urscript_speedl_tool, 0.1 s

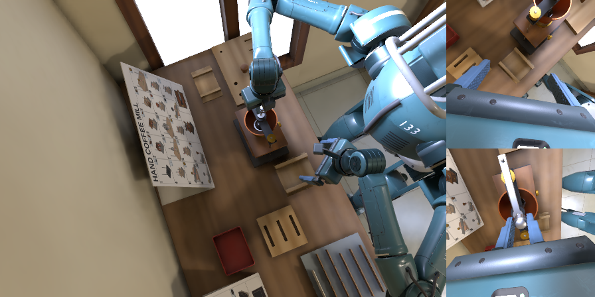R 30 989 441, 0 100 0, 93 0 36, 24. L 168 1003 279, -41 87 27, 55 0 84, 110. Base. Camera 1241, -8 95 31, 100 9 0

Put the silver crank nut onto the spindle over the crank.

speedl(in_tool([-0.005, -0.013, 0.040, 0.00, 0.00, 0.00]), a=5) # right
rq_move(213) # right
speedl(in_tool([0.000, 0.000, 0.000, 0.00, 0.00, 0.00]), a=5) # left
rq_move(0) # left
set_base([0.000, 0.000, 0.00])
